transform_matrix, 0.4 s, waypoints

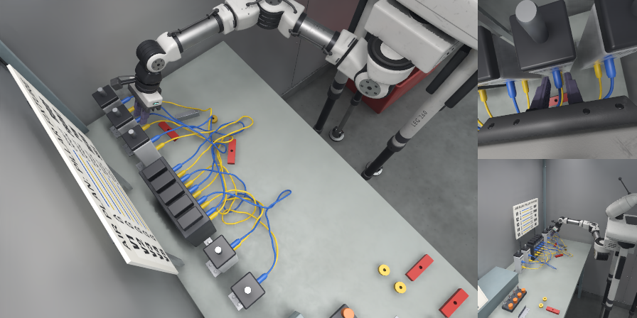R 818 -410 1005, 49 -2 -87, -4 -100 0, 26. Base. Camera 885 192 1846, -23 -32 -92, -76 64 -3
matrix: 0.871 -0.044 0.489 0.818 -0.037 -0.999 -0.023 -0.410 0.489 0.002 -0.872 1.005; gripper: 0.026
base: 0.000 0.000 0.000

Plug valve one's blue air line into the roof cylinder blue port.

matrix: 0.872 -0.044 0.488 0.806 -0.037 -0.999 -0.022 -0.410 0.488 0.001 -0.873 1.025
